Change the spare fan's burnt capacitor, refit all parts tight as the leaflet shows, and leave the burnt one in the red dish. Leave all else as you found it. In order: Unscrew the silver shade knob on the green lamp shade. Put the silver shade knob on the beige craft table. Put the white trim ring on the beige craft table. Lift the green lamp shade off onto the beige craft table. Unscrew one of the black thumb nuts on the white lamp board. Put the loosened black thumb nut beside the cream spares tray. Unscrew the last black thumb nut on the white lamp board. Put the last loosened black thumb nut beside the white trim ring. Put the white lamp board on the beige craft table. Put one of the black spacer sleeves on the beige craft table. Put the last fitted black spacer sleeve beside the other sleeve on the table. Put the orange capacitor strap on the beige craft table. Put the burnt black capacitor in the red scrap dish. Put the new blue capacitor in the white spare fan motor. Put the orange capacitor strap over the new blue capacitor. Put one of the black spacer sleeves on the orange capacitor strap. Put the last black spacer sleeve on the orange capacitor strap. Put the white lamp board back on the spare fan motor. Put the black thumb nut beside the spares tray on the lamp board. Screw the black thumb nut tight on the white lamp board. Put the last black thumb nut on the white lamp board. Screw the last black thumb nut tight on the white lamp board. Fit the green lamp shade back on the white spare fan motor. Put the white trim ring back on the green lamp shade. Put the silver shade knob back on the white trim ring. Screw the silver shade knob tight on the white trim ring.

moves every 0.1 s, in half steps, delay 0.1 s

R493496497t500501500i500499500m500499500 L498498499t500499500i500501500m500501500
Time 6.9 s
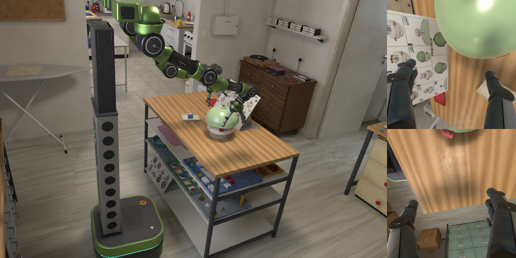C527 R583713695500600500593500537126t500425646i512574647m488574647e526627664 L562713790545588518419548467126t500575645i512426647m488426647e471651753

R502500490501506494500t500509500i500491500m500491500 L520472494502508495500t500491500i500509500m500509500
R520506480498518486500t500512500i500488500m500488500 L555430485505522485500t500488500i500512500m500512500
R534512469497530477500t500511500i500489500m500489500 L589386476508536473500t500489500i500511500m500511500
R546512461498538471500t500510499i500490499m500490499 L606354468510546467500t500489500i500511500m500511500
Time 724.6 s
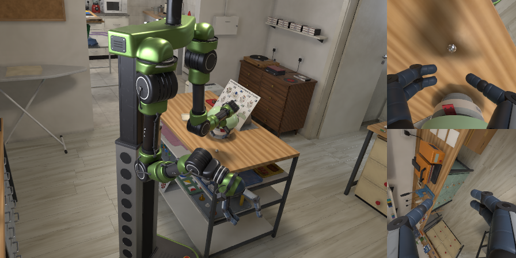C527 R558673443552578466427561530072t500455645i512544647m488544647e469687522 L562745699506600500405506529048t500533630i512468631m488468631e522687627

L493556469497478500500
L495542476499484499500
L495528485499488499500
L495518490
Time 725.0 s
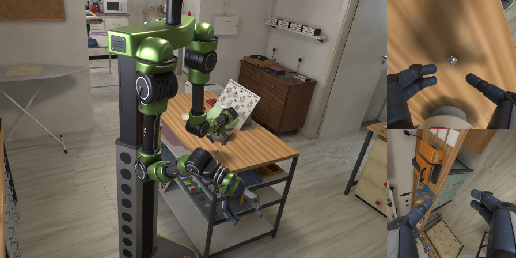C527 R558673444552578466427561530072t500455645i512544647m488544647e469687522 L561754694506600499402507517048t500533630i512468631m488468631e521687625

L497510494
L497504497500498500500
hold
L499500499
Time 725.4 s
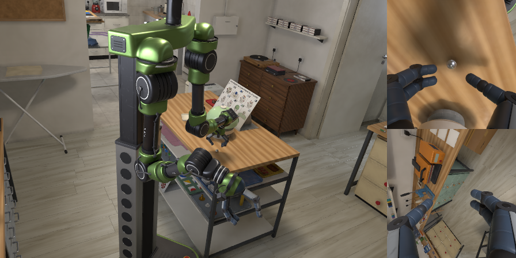C527 R558673443552578466427562530072t500455645i512544647m488544647e469687522 L561755693507600499401507515048t500533630i512468631m488468631e521687625

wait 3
Lt500502502i500499502m500498502
Lt500512510i500490509m500489510
Lt500526516i500475516m500474516
Lt500534513i500469513m500469513
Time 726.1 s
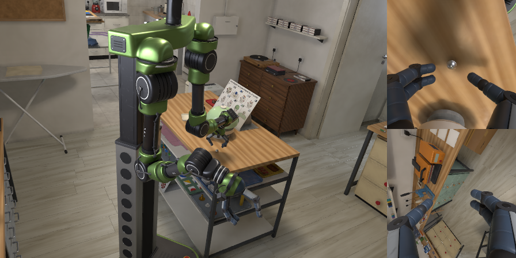C527 R558673443552578466427562530072t500455645i512544647m488544647e469687522 L561756693506600499401507515062t500540636i512461637m488461637e521687625

Lt500528507i500474507m500475507
Lt500516501
Lt500507499i500491499m500491499
Li500495499m500495499
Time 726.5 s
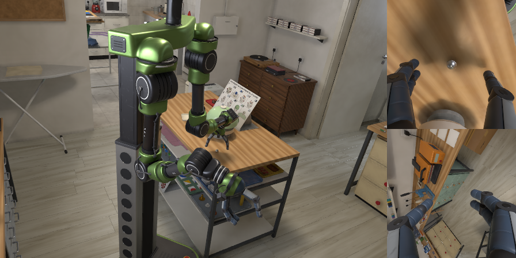C527 R558673443552578466427562530072t500455645i512544647m488544647e469687522 L561755693506600499401507515126t500574646i512430647m488430647e521687625

hold
L499504499t500492500i500509500m500509500
L499512499t500488500i500512500m500512500
L497522497t500488500i500511500m500511500
L497528497t500489499i500511499m500510499
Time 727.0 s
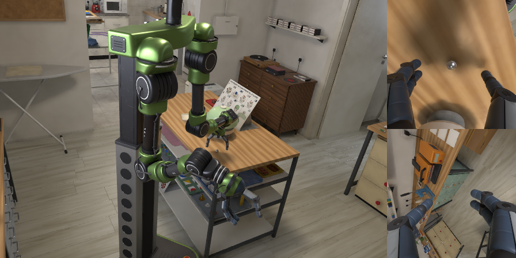C527 R558673443552578466427562530072t500455645i512544647m488544647e469687522 L561757693506600499401507515111t500565646i512437647m488437647e521687625

L497530497t500489500i500511500m500511500
L499528499t500489500i500511500m500511500
L499524501501500499500t500488500i500512500m500512500
L499518501t500488500i500512500m500512500
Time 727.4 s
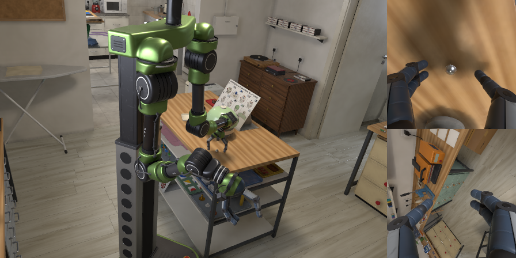C527 R558673444552578466427561530072t500455645i512544647m488544647e469687522 L561761693507600499401507515085t500552646i512449647m488449647e521687625

Lt500488500i500512500m500512500
L497506500t500488500i500512500m500512500
Lt500488500i500512500m500512500
L499502499t500499500i500501500m500501500
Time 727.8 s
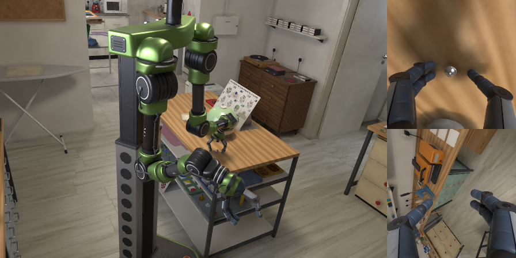C527 R558673444552578466427562530072t500455645i512544647m488544647e469687522 L561763693507600500401507515057t500537646i512464647m488463647e521687625

Lt500490498i500508499m500508499
Lt500496500i500504500m500504500
Lt500495500i500505500m500505500
Lt500492499i500507499m500507499
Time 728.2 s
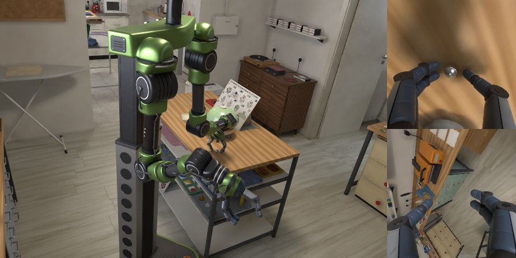C527 R558673443552578466427562530072t500455645i512544647m488544647e469687522 L561764693507600500401507515042t500530645i512471646m488470646e521687625

Lt500480494i500516496m500516496
Lt500494500i500507500m500507500
L497498500t500493502i500509501m500509501
Lt500499501i500501501m500501501
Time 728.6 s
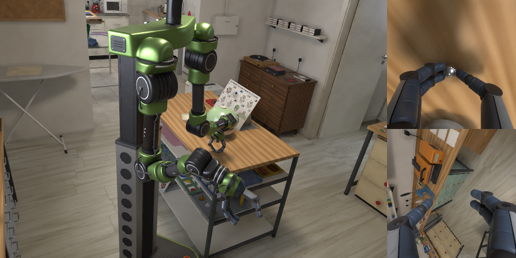C527 R558673444552578466427562530072t500455645i512544647m488544647e469687522 L561764693507600500401507515020t500518643i512481645m488481645e521687625

Lt500482492i500514495m500514495
Lt500470483i500524489m500524489
Lt500471483i500525488m500525489
Lt500474485
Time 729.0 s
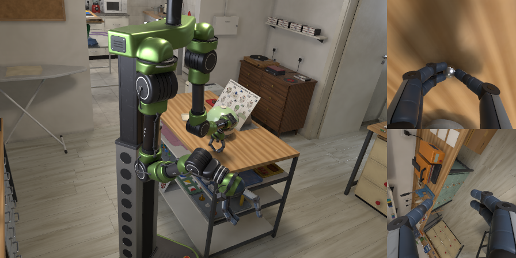C527 R558673444552578466427562530072t500455645i512544647m488544647e469687522 L561763693507600500401507515012t500513642i512484645m488484645e521687625

Li500525489
L500494500t500475486m500524489
L499484499
L501462511
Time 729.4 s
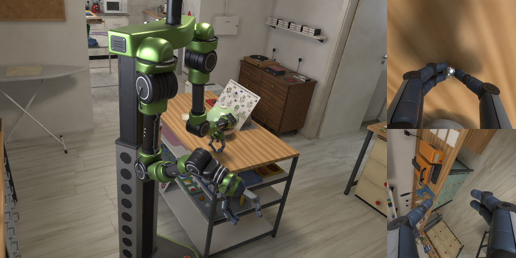C527 R558673444552578466427562530072t500455645i512544647m488544647e469687522 L561763693507600500401507515011t500513642i512484645m488484645e521687625

L501430528
L505398556499504499500
L509374582499510499500
L512362600500518500500
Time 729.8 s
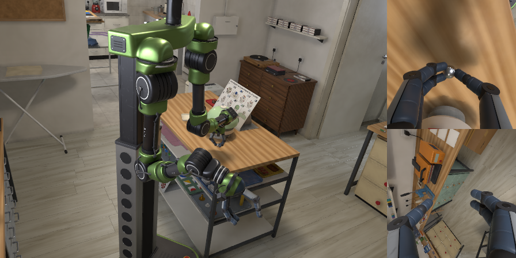C527 R558673443552578466427562530072t500455645i512544647m488544647e469687522 L562752698507600499402507516011t500513642i512484645m488484645e522687627

L513356610500524500500
L514354613500530500500
L512354614500536500500
L512356617500534500500
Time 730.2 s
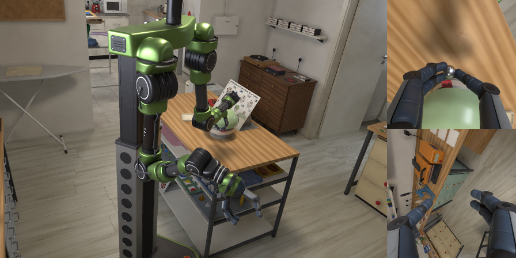C527 R558673444552578466427562530072t500455645i512544647m488544647e469687522 L564730715508600498405508529011t500513642i512484645m488484645e529685638

L513362623501526501500
L516376634501510501500
L519392645501494501500
L521412655500478500500
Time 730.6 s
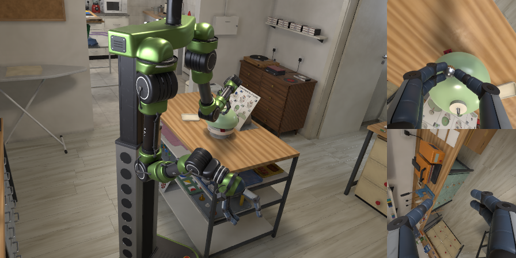C527 R558673444552578466427562530072t500455645i512544647m488544647e469687522 L567709735507600497409507540011t500513642i512484645m488484645e537678655

L521432658500464500500
L517458629501462499500
L508486583t500476487i500525488m500525488
L502506537503486500500
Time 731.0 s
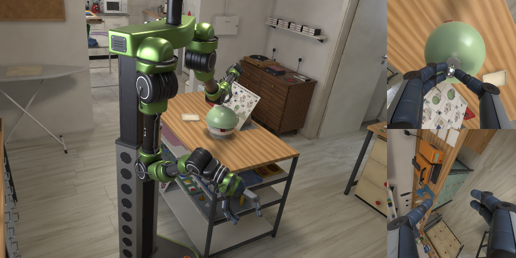C527 R558673444552578466427562530072t500455645i512544647m488544647e469687522 L571700758507600497403507524011t500513642i512484645m488484645e545661677

L499514510
L497514500
L497512497
hold
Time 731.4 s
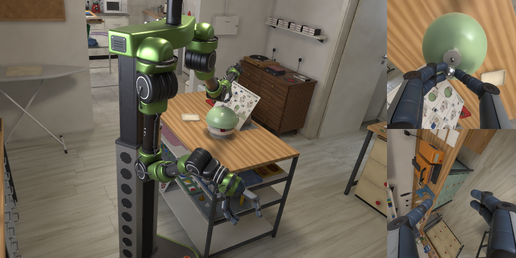C527 R558673443552578466427562530072t500455645i512544647m488544647e469687522 L571702761507600499402507521011t500513642i512484645m488484645e547657681

L497506500
hold
hold
L497498497
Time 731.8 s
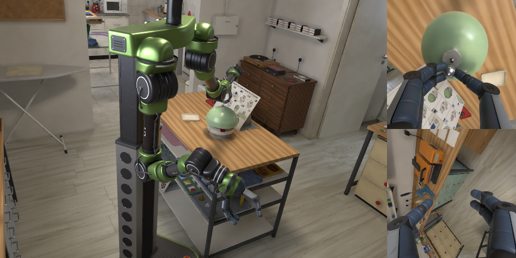C527 R558673444552578465427562530072t500455645i512544647m488544647e469687522 L571703761507600499402507521011t500513642i512484645m488484645e546657681

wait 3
L494500492
L492500485
L491502481
L492502482499500499500
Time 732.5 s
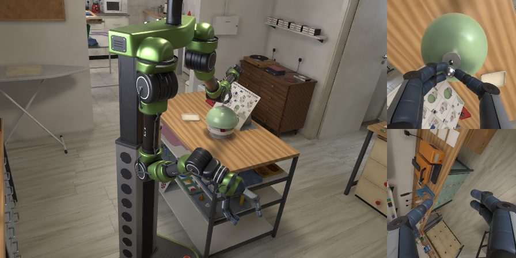C527 R558673444552578465427562530072t500455645i512544647m488544647e469687522 L571703760507600499402507521011t500513642i512484645m488484645e546658680

L494504486t500476488i500525487m500525487
L495504490
L497504494
hold
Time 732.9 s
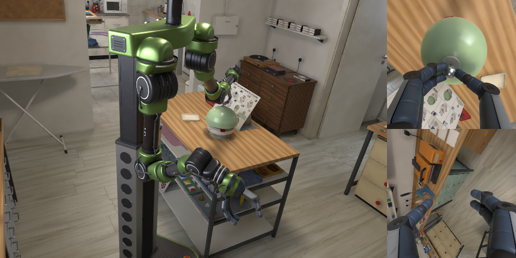C527 R558673444552578466427562530072t500455645i512544647m488544647e469687522 L570704758507600498402508521011t500514643i512485645m488485645e545660679

L497500497
L497500497
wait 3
L499498499
L500498500
hold
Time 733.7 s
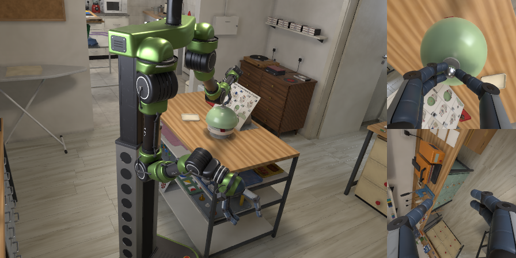C527 R558673444552578466427562530072t500455645i512544647m488544647e469687522 L570705758507600498402508521011t500514643i512485645m488485645e545660678

L499500499
L499502499
L499506499
L497506500
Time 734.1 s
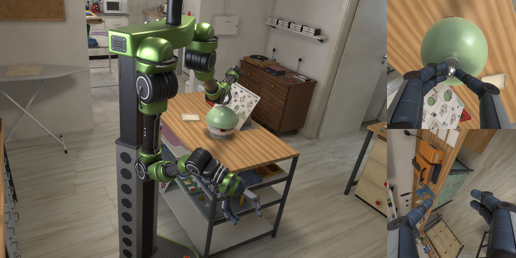C527 R558673444552578465427562530072t500455645i512544647m488544647e469687522 L570705758507600498402508521011t500514643i512485645m488485645e545660678

L497506500
hold
hold
hold
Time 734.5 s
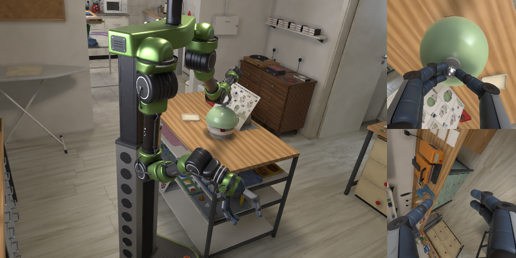C527 R558673444552578466427562530072t500455645i512544647m488544647e469687522 L570706758507600498402508521011t500514643i512485645m488485644e545660678

hold
hold
L497500497500504500500
L497502497500514500500
L499502499500550500500
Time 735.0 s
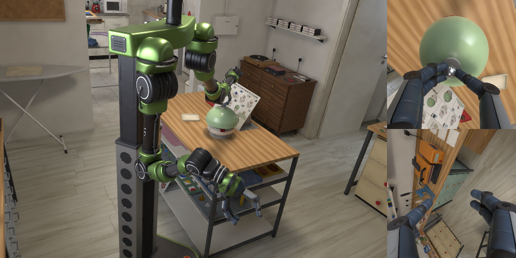C527 R558673444552578465427562530072t500455645i512544647m488544647e469687522 L570706758507600498403508522011t500514643i512485645m488485644e545660678

L500502500500588500500
L500500500500618500500
L501498499501634499500i500523489m500523489
L501498499501640499500
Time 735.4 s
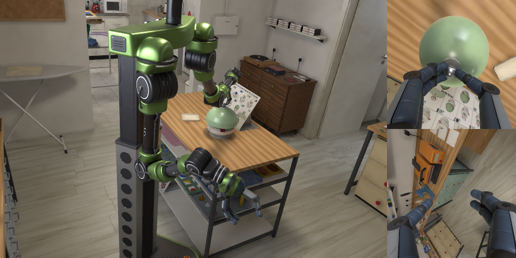C527 R558673444552578465427562530072t500455645i512544647m488544647e469687522 L570707759506600494422508562011t500514643i512486644m488486644e544664675

L501498499503642500500
L501500496503642500500
L501498496503636500500
L500498497503600500500
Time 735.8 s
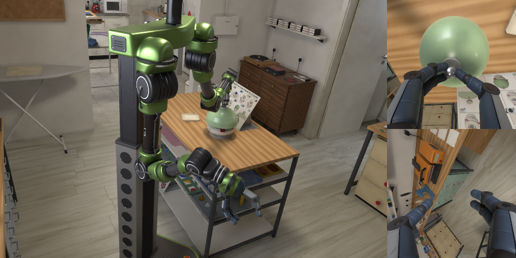C527 R558673444552578465427562530072t500455645i512544647m488544647e469687522 L571707759500600492486508599011t500515644i512486644m488486644e539670669

Lt500473486
hold
hold
hold
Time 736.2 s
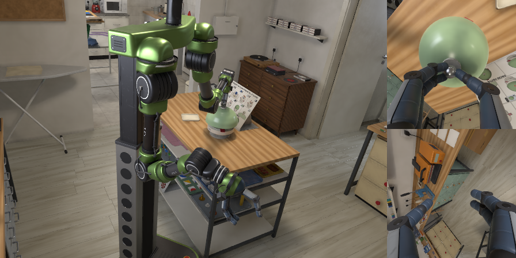C527 R558673444552578465427562530072t500455645i512544647m488544647e469687522 L571707759498600493520507598011t500515644i512486644m488486644e536671668

hold
L497496494t500479490i500517492m500517492
L497492494500490497500t500493497i500506498m500506498
L495492493500454497500t500501500i500499500m500499500
L495494493500414500500t500502500i500498500m500498500
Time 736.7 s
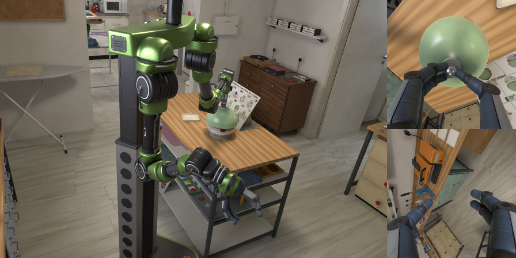C527 R558673444552578465427562530072t500455645i512544647m488544647e469687522 L571707758499600493518507598013t500516644i512486645m488486645e536672668

L496494496500382500500t500501500i500497500m500497500
L496496496500366500500
L494498497501360501500m500499500
L496498499501358501500t500498499
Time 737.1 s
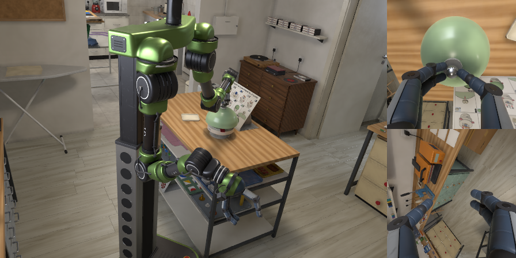C527 R558673444552578466427562530072t500455645i512544647m488544647e469687522 L571706758504600493459508591020t500520645i512483645m488483645e539670669

L496498499500358503500t500497499
L496496499500364503500t500497499
L496494499500394503500t500497499
L496494499500428503500
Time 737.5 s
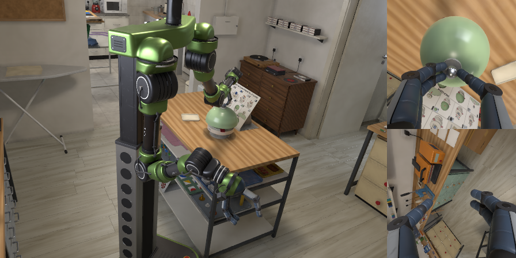C527 R558673444552578466427562530072t500455645i512544647m488544647e469687522 L571707758508600497408508538019t500519644i512483645m488483645e544664675

L496496499500460503500
L497496497500480500500t500498499
hold
L499498499500496500500
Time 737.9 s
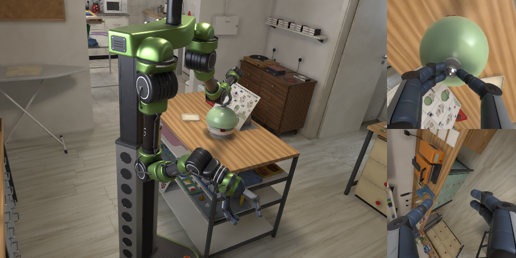C527 R558673444552578466427562530072t500455645i512544647m488544647e469687522 L570706758507600499401507515018t500518643i512483645m488483645e546660679

hold
hold
hold
L499498499500502500500t500504502i500500502m500500502
L497498500500504500500t500505502i500501502m500501502
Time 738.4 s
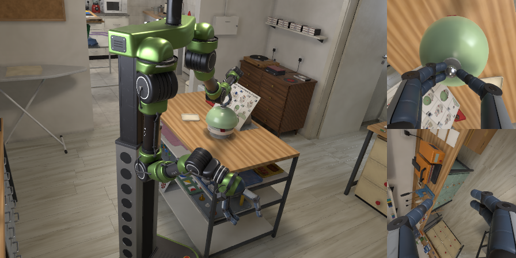C527 R558673444552578465427562530072t500455645i512544647m488544647e469687522 L570706758507600499401507513018t500518643i512483645m488482645e546660679

hold
L497498500499504499500i500504500m500504500
L496498499499504499500t500487496i500509497m500509497
L496498499500512500500t500474489i500518492m500518492
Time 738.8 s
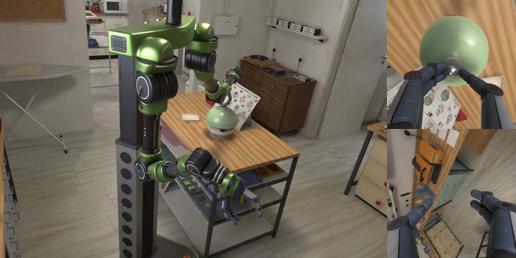C527 R558673444552578465427562530072t500455645i512544647m488544647e469687522 L571706758507600499401507515021t500522645i512484647m488483647e546660679

L497498500500548500500t500467482i500525487m500525487
L497498500501590499500t500472484i500523488
L500496500501624499500t500473485i500524488
L500496500501640499500t500474486m500523489
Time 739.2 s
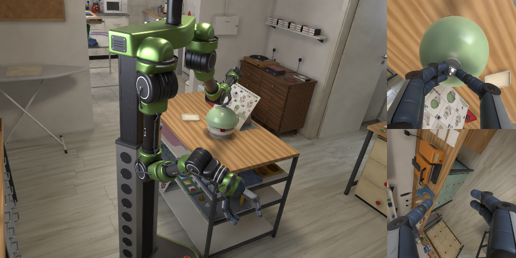C527 R558673444552578465427562530072t500455645i512544647m488544647e469687522 L571707758507600497407508535012t500515643i512487645m488486645e545662677

L500496500503644500500m500524489
L499496499503646500500
L500496497503648500500
L500496497503640500500
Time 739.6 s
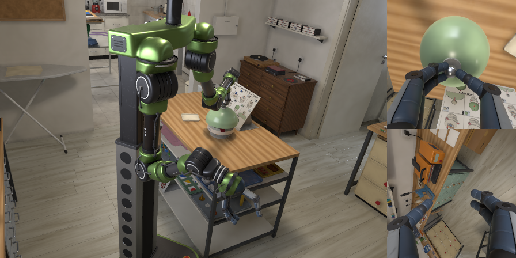C527 R558673444552578465427562530072t500455645i512544647m488544647e469687522 L571707758503600492457508590011t500516643i512487645m488487646e540669670

L499496499504604498500
Li500522489m500522489
hold
hold
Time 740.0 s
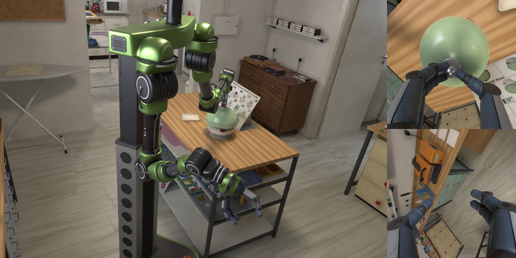C527 R558673444552578465427562530072t500455645i512544647m488544647e469687522 L571707758498600493517507598011t500516643i512487645m488487646e536672668

hold
hold
L497496497500498500500t500480491i500517493m500517493
L497496497500490500500t500493498i500506498m500506498
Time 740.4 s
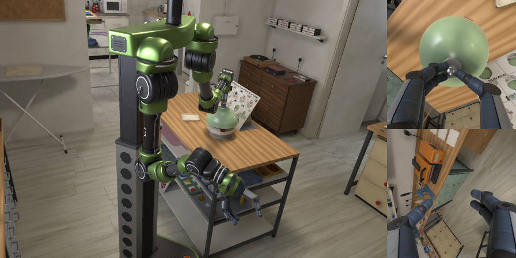C527 R558673444552578465427562530072t500455645i512544647m488544647e469687522 L571707758499600493521507598011t500516643i512487645m488487646e536672667

L497496497500452500500t500501500i500499500m500499500
L494496497500410500500t500502500i500498500m500498500
L494498497500376500500t500502500i500497500m500497500
L496498499500360500500
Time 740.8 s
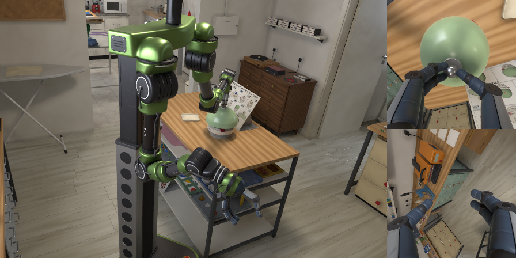C527 R558673444552578465427562530072t500455645i512544647m488544647e469687522 L571706758501600492493508599017t500519644i512485646m488484646e537671668

L497498500500354500500t500500499
L497498500501350501500
L496498499500350503500
L496496499500358503500
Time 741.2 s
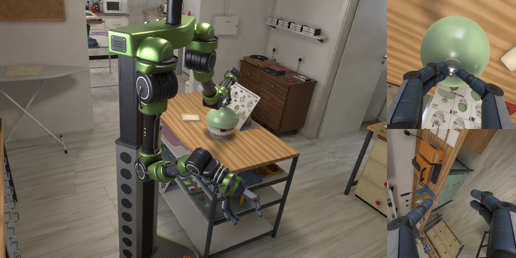C527 R558673444552578466427562530072t500455645i512544647m488544647e469687522 L571707758507600495424509564019t500520643i512484646m488483646e542667672

L494494497500396503500
L496494499500440503500
hold
Lt500499501i500497500m500497500
